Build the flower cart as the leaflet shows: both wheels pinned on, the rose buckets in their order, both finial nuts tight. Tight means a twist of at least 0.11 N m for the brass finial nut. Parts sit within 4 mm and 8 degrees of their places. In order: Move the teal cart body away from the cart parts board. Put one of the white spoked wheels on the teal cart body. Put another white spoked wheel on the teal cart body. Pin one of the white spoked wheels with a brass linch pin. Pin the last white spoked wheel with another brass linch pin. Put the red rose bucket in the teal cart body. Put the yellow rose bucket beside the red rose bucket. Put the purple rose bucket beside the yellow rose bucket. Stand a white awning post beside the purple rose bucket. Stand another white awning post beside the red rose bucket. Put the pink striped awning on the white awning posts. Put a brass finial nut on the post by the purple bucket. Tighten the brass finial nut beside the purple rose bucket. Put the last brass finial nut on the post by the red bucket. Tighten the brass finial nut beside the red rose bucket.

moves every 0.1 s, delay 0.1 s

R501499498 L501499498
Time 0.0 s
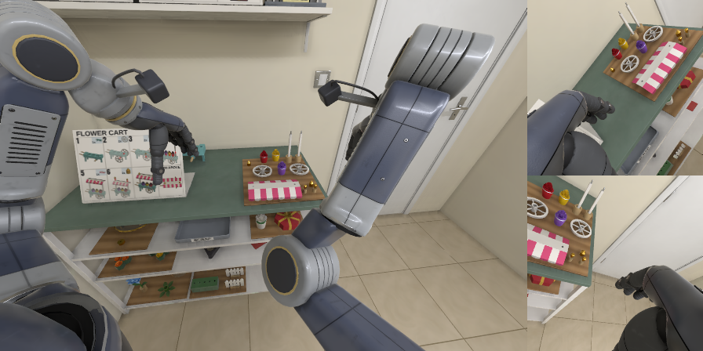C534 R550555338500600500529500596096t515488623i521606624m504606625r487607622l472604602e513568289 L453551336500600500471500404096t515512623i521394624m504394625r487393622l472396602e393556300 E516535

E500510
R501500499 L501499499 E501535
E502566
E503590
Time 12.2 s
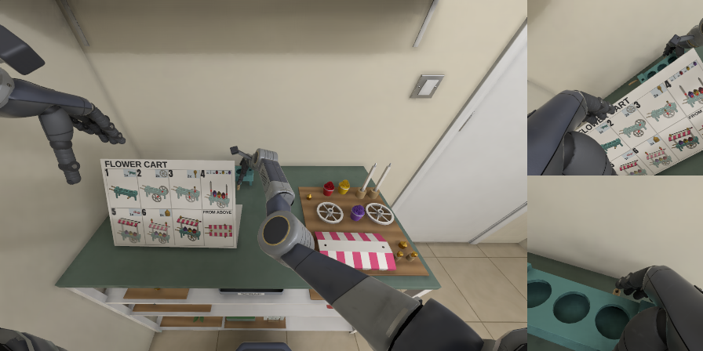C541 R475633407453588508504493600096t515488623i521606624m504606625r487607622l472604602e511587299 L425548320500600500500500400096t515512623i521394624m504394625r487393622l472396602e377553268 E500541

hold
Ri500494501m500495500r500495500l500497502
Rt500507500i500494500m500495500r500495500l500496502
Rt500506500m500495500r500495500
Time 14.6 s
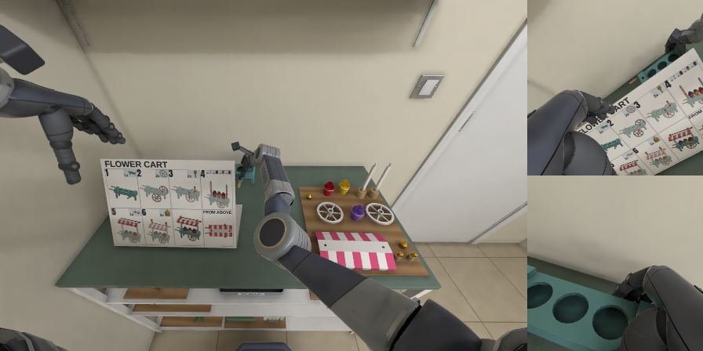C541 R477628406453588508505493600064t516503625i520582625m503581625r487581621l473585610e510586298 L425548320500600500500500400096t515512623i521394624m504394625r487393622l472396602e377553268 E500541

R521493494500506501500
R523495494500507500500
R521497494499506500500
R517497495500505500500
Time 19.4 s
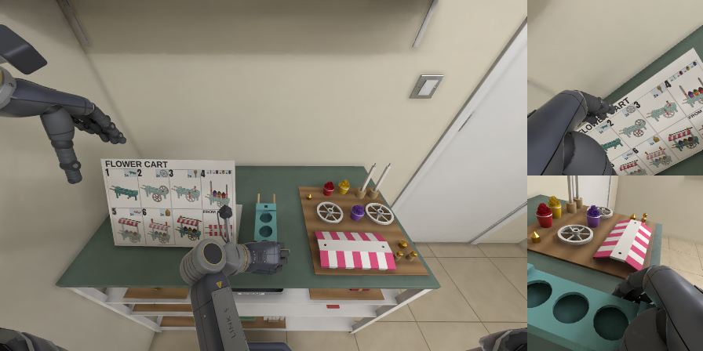C541 R502632318507587548600493497063t515503625i521582625m504582625r488582622l472585609e497609222 L425548320500600500500500400096t515512623i521394624m504394625r487393622l472396602e378553269 E500541

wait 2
Rt501531497i500483498m501491499r500495499
Rt500511501i500494500m500497500r500498500
Rt500499500i500501500m500501500r500501500l500501500
Rt499498500i500502500m500502500r500503500l501500500
Rt500498500i500503500m500504500r500504500l500504500
Rt500497500i500504500m500504500r500505500l500504500
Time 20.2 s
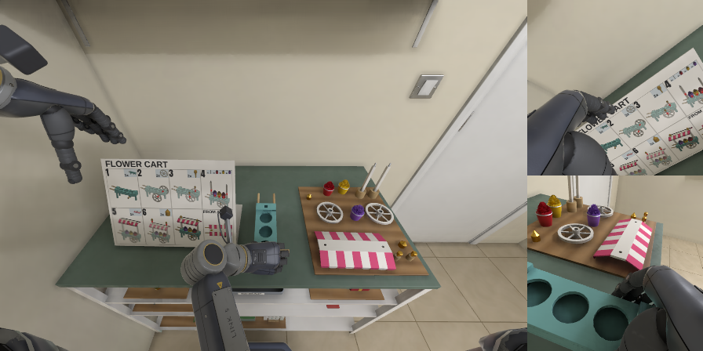C541 R502633318507587548600493498068t515500625i521583625m504583626r488583622l472586609e497609223 L425548320500600500500500400096t515512623i521394624m504394625r487393622l472396602e378553269 E500541

Rt500489499i500516500m500516500r500516500l500511497
R501500499l501510496
Rt500495499r500511499l501510495
Rt500502500
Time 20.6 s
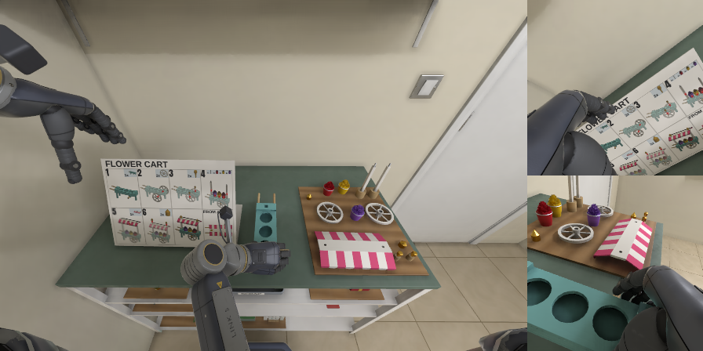C541 R502633318507588548600493498092t515490624i521598626m504597626r487597622l472595607e497609223 L425548320500600500500500400096t515512623i521394624m504394625r487393622l472396602e378553269 E500541

Rt500504501l500503499
hold
hold
R501494498
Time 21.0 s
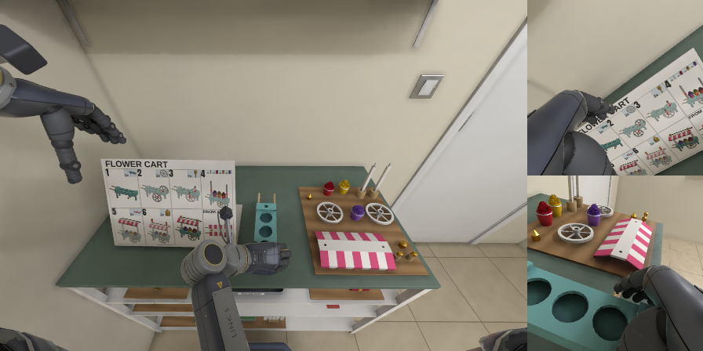C541 R502633318507588548600493498092t515493624i521600626m504600626r487601621l472600605e497609222 L425548320500600500500500400096t515512623i521394624m504394625r487393622l472396602e378553269 E500541

R501488496
R501483495500501500500
R501480496
R501479496
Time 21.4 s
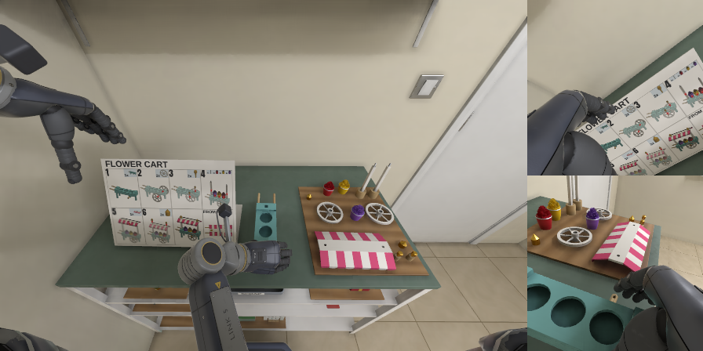C541 R502628317508588548600493497091t515494625i521600626m504600626r487601621l472601604e496608222 L425548320500600500500500400096t515512623i521394624m504394625r487393622l472396602e378553269 E500541

R502479496
R502481498e498498504
R502485500500499500500
R504488501499497500500
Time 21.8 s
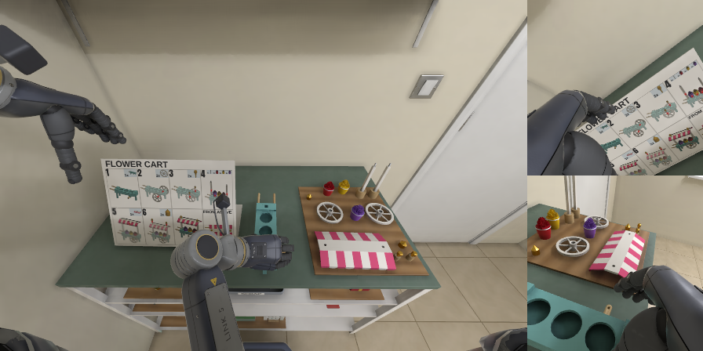C541 R502620316508588548600493497091t515494625i521600626m504600626r487601621l472601604e494606223 L425548320500600500500500400096t515512623i521394624m504394625r487393622l472396602e378553269 E500541

R506488503499495500500
R510488505498493500500
R513488506497491500500
R515489507497489500500
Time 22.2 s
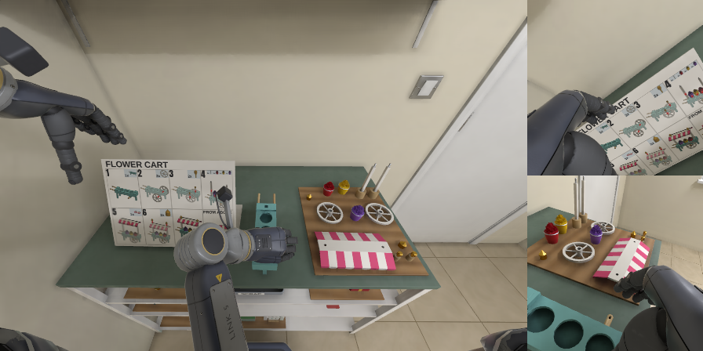C541 R505615318504589546600493504091t515494625i521600626m504600626r487601621l472601604e494605224 L425548320500600500500500400096t515512623i521394624m504394625r487393622l472396602e378553269 E500541

R516490508496487500500
R518490510495485500500
R519490511495484500500e491489506
R521491511495484499500
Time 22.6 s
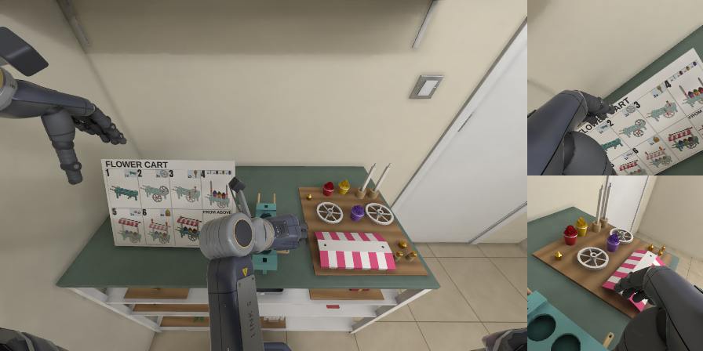C541 R511610322495592540597494524091t515494625i521600626m504600626r487601621l472601604e492604226 L425548320500600500500500400096t515512623i521394624m504394625r487393622l472396602e378553269 E500541

R522492511495483499500
R524493512495483499500
R524494512495483499500e487484523
R524495512494483498500
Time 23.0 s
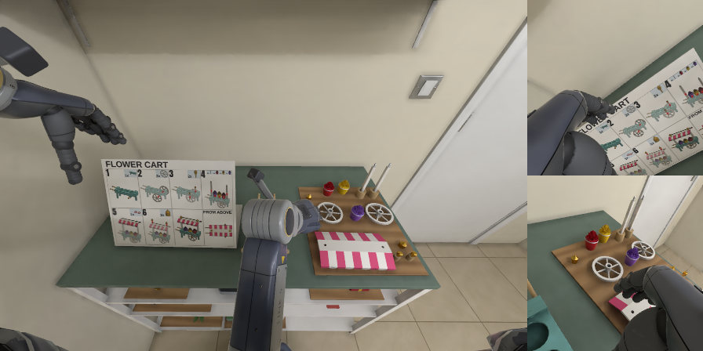C541 R520607327487595530587497549091t515494625i521600626m504600626r487601621l472601604e488599232 L425548320500600500500500400096t515512623i521394624m504394625r487393622l472396602e377553269 E500541

R523495511495483498500
R522496510496484498500
R522497509496486498500
R521498508496487497500
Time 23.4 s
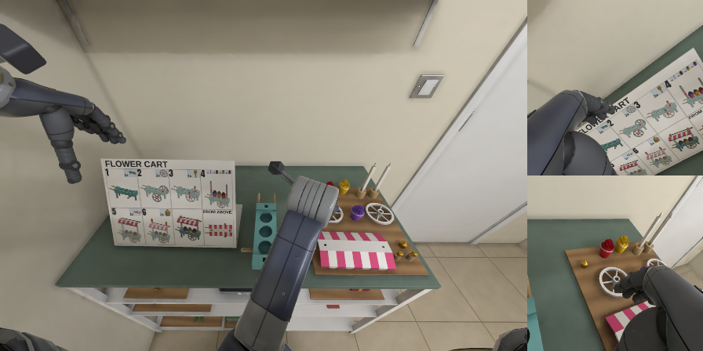C541 R530605332483597518572499569091t515494625i521600626m504600626r487601621l472601604e483591245 L425548320500600500500500400096t515512623i521394624m504394625r487393622l472396602e378553269 E500541

R521499507497487497500
R520499507498488497500
R519499506498488496500
R520501505498488496500e506492526
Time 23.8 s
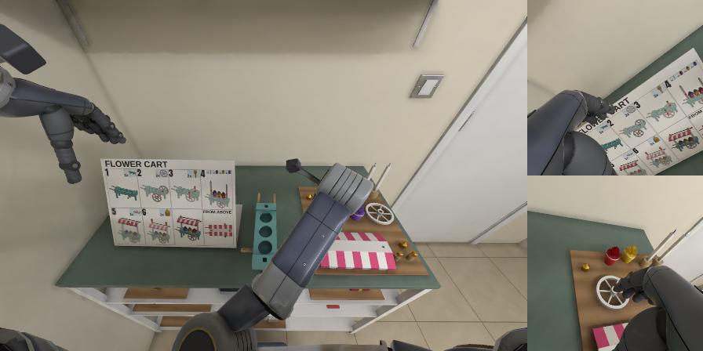C541 R539604335485598510557501582091t515494625i521600626m504600626r487601621l472601604e484587259 L425548320500600500500500400096t515512623i521394624m504394625r487393622l472396602e377553269 E500541

R521501506498488496500
R521501506498487495500
R521501505498487495500
R521502505498487495500
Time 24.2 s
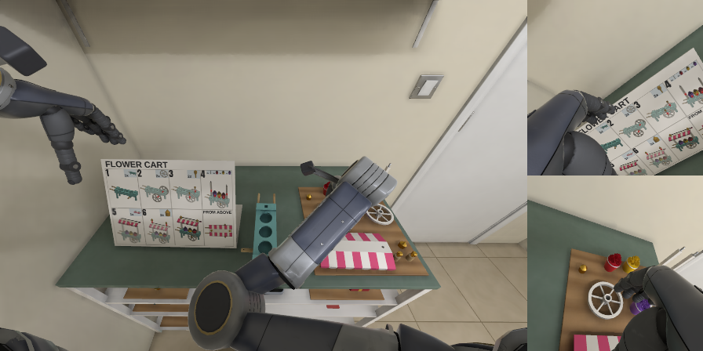C541 R547605338490599504540500592091t515494625i521600626m504600626r487601621l472601604e487585271 L424548320500600500500500400096t515512623i521394624m504394625r487393622l472396602e377553269 E500541

R521502505498487494500
R521502505499486494500
R521502505500486494500
R521503505500487494500e515499520
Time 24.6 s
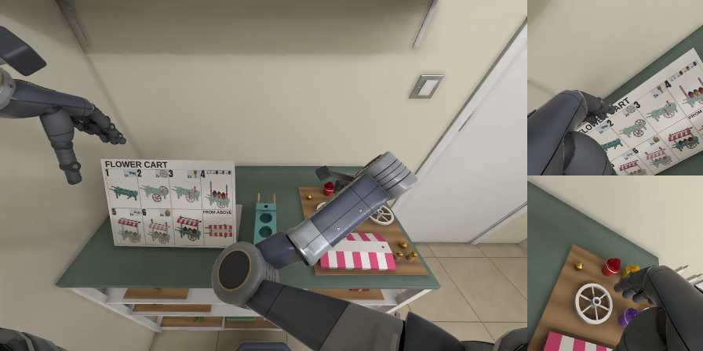C541 R557606340499600500521501598091t515494625i521600626m504600626r487601621l472601604e493585283 L424548320500600500500500400096t515512623i521394624m504394625r487393622l472396602e377553269 E500541

R522504505499487494500
R522503505500487494500
R522503504500487494500
R521504504501487494500
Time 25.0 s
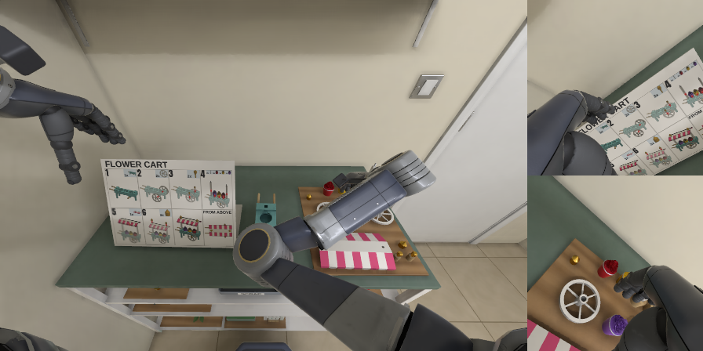C541 R566607343508600499500501600091t515494625i521600626m504600626r487601621l472601604e501585292 L424548320500600500500500400096t515512623i521394624m504394625r487393622l472396602e377553269 E500541

R521504504501487494500
R522503504501487495500e520500516
R522503504501487495500
R521504504502488495500
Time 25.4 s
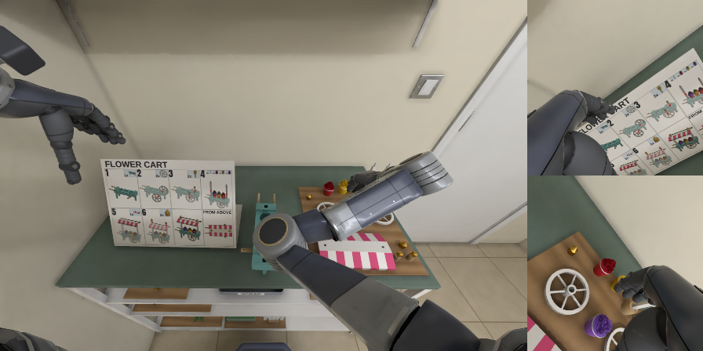C541 R576609346517598503480501598091t515494625i521600626m504600626r487601621l472601604e510586299 L424548320500600500500500400096t515512623i521394624m504394625r487393622l472396602e377553269 E500541

R520505504502489495500
R520506504502489496500
R520507504503489496500
R520508503504489496500e519503508
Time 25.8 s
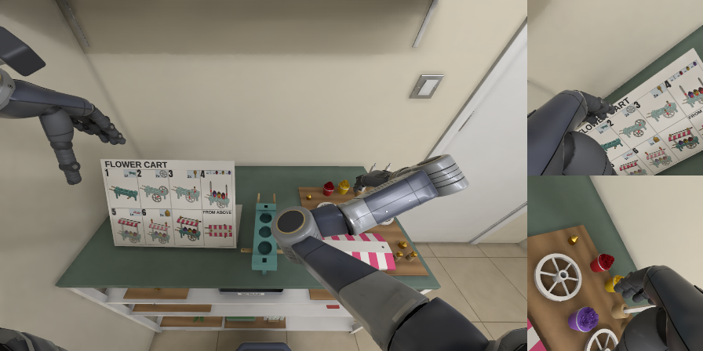C541 R585611348523597509462501593091t515494625i521600626m504600626r487601621l472601604e519588304 L424548320500600500500500400096t515512623i521394624m504394625r487393622l472396602e377553269 E500541

R520510504504488495500
R520511504504488495500
R519512504504488495500
R519513503504488495500
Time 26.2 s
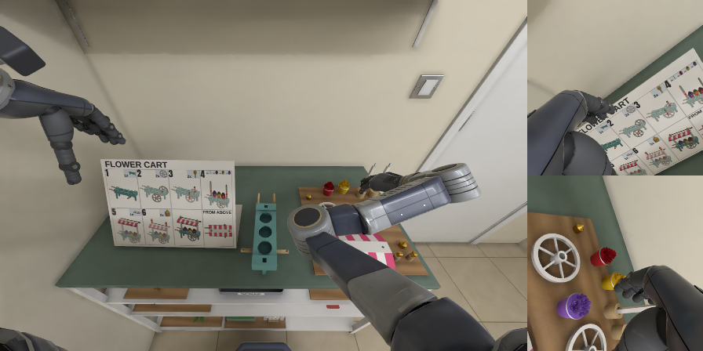C541 R593616351528594519446499584091t515494625i521600626m504600626r487601621l472601604e528590306 L424548320500600500500500400096t515512623i521394624m504394625r487393622l472396602e377553269 E500541

R519514503504488495500
R520514503505488495500e520506503
R520515503505488495500
R518514504505489495500
